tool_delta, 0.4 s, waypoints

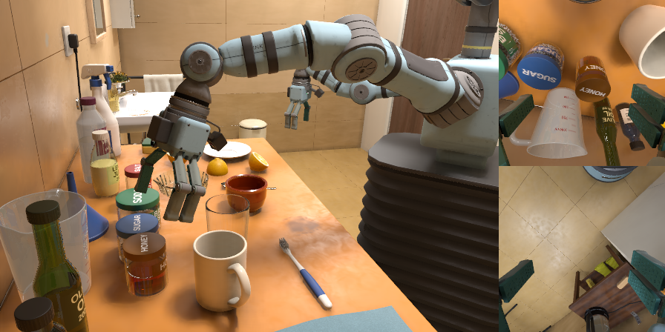R 189 394 1428, 0 100 0, -52 0 -85, 120. L -141 293 566, -31 91 -27, 61 -3 -79, 120. Camera 419, 1 37 93, 100 -2 0

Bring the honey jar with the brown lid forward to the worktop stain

R500500500500500500500 L467519512495485484500
